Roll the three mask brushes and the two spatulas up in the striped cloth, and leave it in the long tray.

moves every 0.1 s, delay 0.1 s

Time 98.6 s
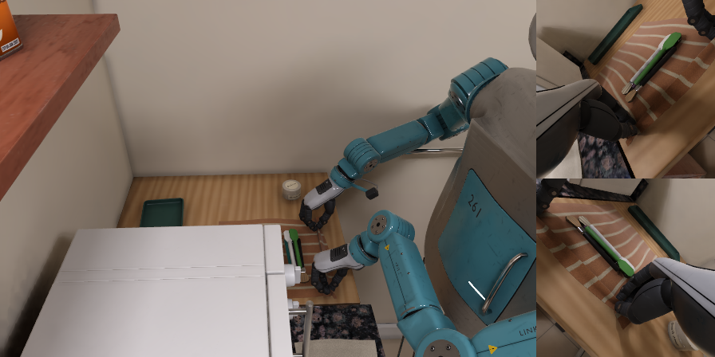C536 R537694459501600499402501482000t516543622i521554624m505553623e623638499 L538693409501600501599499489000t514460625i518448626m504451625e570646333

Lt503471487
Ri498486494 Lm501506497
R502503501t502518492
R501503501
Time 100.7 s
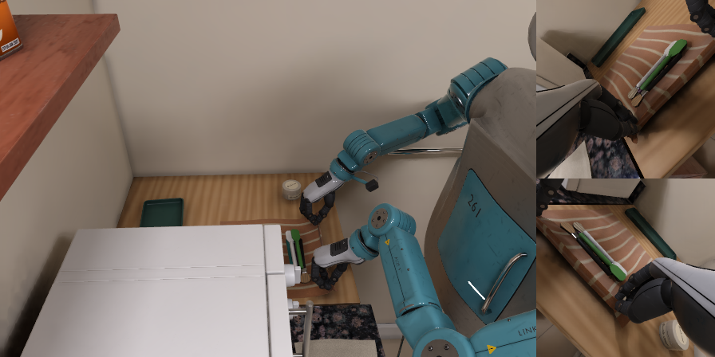C536 R537689460503600500402502482000t516543622i523553624m505551623e622636501 L537689408501600501599499489000t516459625i522448626m504453624e569645332

hold
hold
hold
hold
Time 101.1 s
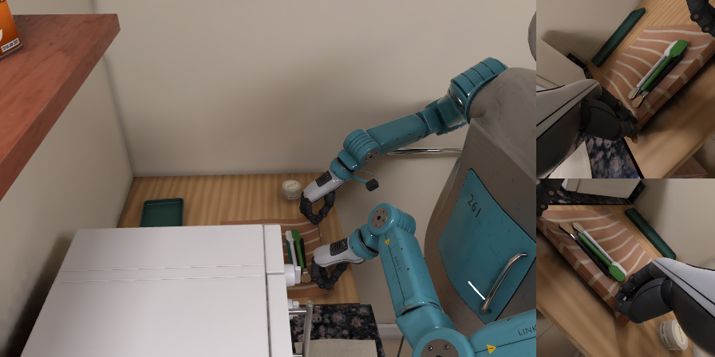C536 R537689460503600500402502482000t516543622i523553624m505551623e622636501 L537689408501600501599499489000t516459625i522448626m504453624e569645332

R498499500 L499499499500500499500
R496498500500500499500 L498498500
R495497500 L497497500500500499500
R495496500500500499500 L495495500500500498500
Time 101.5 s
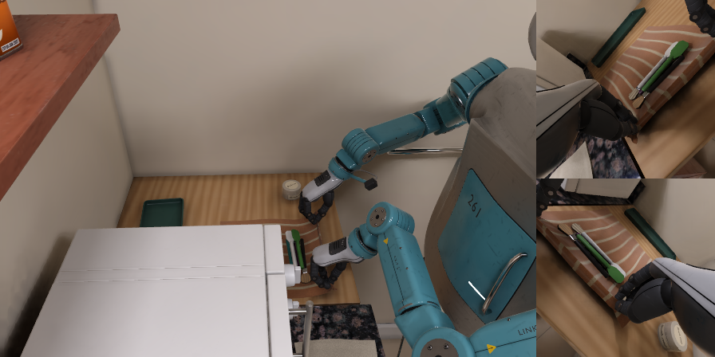C536 R536688460503600500402503482000t516543622i523553624m505551623e621636501 L537688408502600501599498489000t516459625i522448626m504453624e569644332

R494494500501500498500 L493493500500500498500e492492501
R492493500 L491493500499500498500e489488501
R490494499500500498500 L490494500499500497500e489488501
R489496499500500497500 L489495500500500497500e490489500
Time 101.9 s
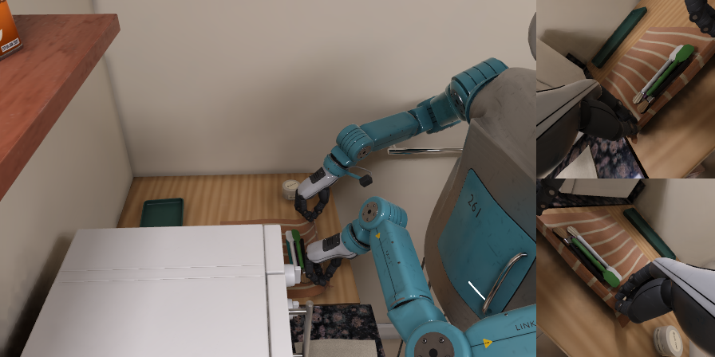C536 R533686459505600500402505482000t516543622i523553624m505551623e617635502 L534685408505600500599495489000t516459625i522449626m504453624e566641333

R489497498500500497500 L489496500500500497500e491489500
R489497498501500498500 L489496500500500497500e492489500
R489498499501500498500 L489497500e492489501
R489499500500500497500 L489498499500500498500e492489501
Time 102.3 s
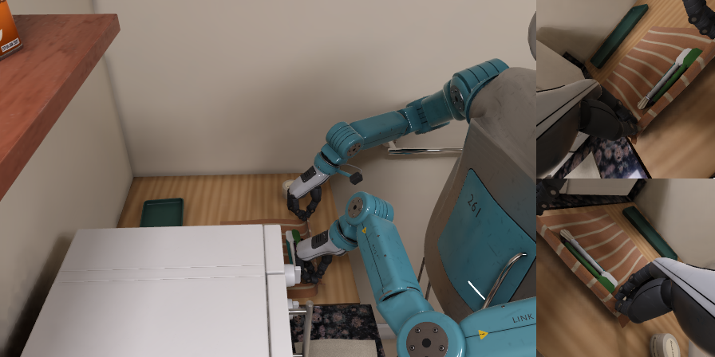C536 R528684459509600501402509483000t516543622i523553624m505551623e610636502 L529683409509600500599491489000t516459625i522449626m504453624e562637333

R488500500500500497500m500495498 L488499499500500496500e492489501
R488501499500500496500 L488500499500500496500e493490502
R489502499501500496500 L489502499500500496500e494491503
R489502500501500496500 L490503499499500496500e495491503
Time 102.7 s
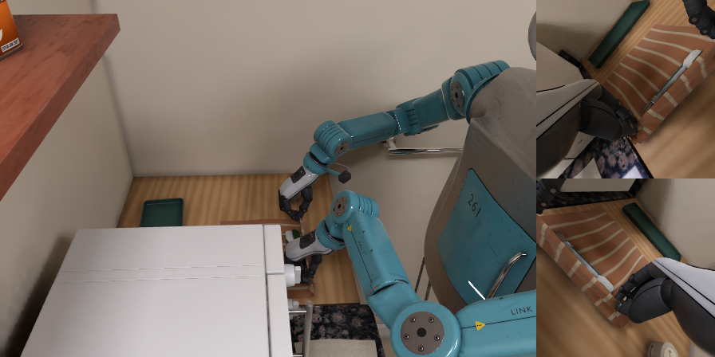C536 R523684459515599501403515483000t516543622i523553624m504551623e603637501 L524683408514599500598486489000t516459625i522448626m504453624e559632334

R489503500501500496500 L489504500499501495500e496493505
R489504499501500496500 L489504500500500495500e498495506
R490505499501500496500 L490504499500500496500
R492504499500500496500 L493504499500500497500
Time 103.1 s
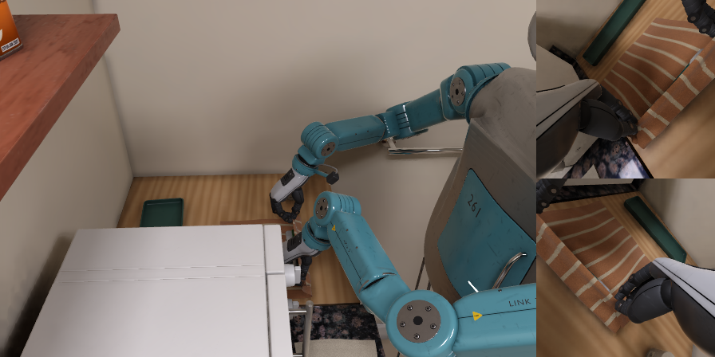C536 R519686459521598503404521483000t516543622i523553624m504551623e596639499 L520685408521598499597479490000t516459625i522448626m504453624e557629336

R495503500500500497500 L494503500500500498500
R496502500 L496502501500500498500
hold
R499500500
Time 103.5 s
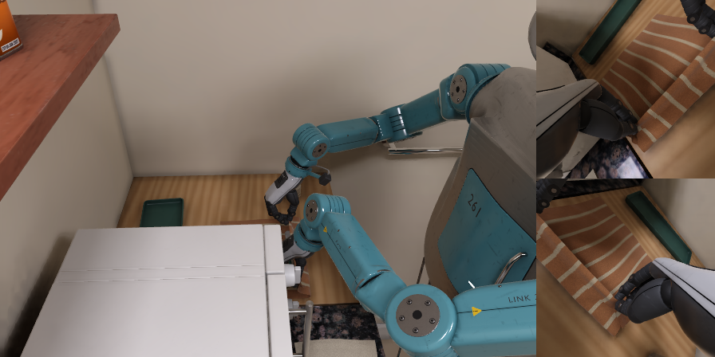C536 R517687458524597503405525483000t516543622i523553624m504551623e592640497 L518686408525597498596475489000t516459625i522448626m504453624e557628338

hold
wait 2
R499501500500500499500 L498501500499500500500
R498502500500500498500 L497502500499499500500
R495503500500500498500 L495503500498499500500
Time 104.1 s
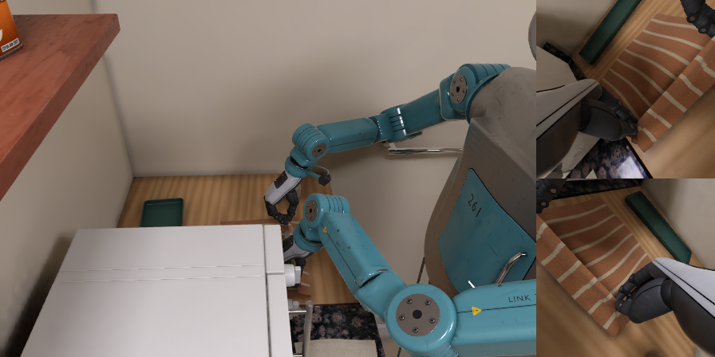C536 R517687458525597503405525483000t516543622i523553624m504551623e591640497 L518686408524597498596475490000t516459625i522448626m504453624e557628338

R493503500499500498500 L494504500498499500500
R493504500499501497500 L493504500498498501500
R494505500499501497500 L493504500498498501500
R495505501500500497500 L494505500
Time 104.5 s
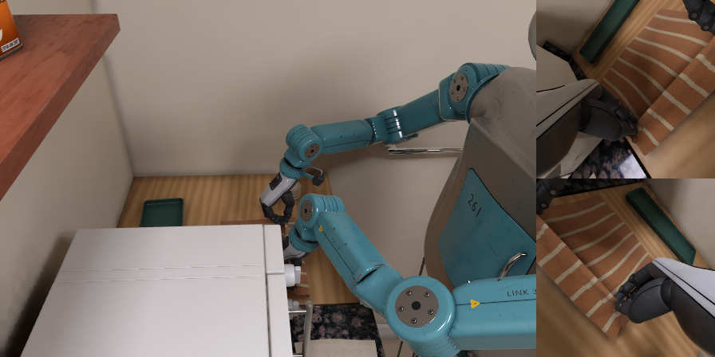C536 R515689458528596502406528483000t516544622i523553624m504551623e588641495 L515688408524597496597476492000t516459625i522448626m504453624e558627341

R495505501500500498500 L495506500499499500500
R496505500500500498500 L496507500498499500500
R497505499499500497500 L497507500
R497505500 L498506499499499501500
